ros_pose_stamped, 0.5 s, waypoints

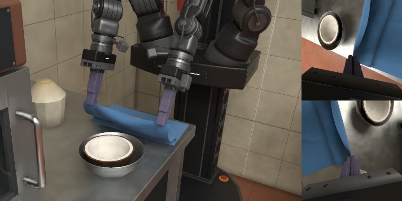R 539 -126 90, 33 0 -94, 94 0 33, 2. L 534 97 84, 51 0 -86, -86 0 -51, 2. Camera 1314 420 532, -83 -38 -42, -44 90 6
right_pose: {position: {x: 0.5391, y: -0.1258, z: 0.0897}, orientation: {x: 0.698, y: 0.696, z: 0.119, w: 0.119}}
right_gripper: {position: 0.0022}
left_pose: {position: {x: 0.5343, y: 0.0970, z: 0.0843}, orientation: {x: -0.683, y: 0.681, z: -0.188, w: 0.186}}
left_gripper: {position: 0.0022}

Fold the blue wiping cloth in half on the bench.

right_pose: {position: {x: 0.5608, y: -0.1270, z: 0.0635}, orientation: {x: 0.694, y: 0.693, z: 0.139, w: 0.137}}
right_gripper: {position: 0.0000}
left_pose: {position: {x: 0.5561, y: 0.0979, z: 0.0626}, orientation: {x: -0.672, y: 0.672, z: -0.219, w: 0.221}}
left_gripper: {position: 0.0000}
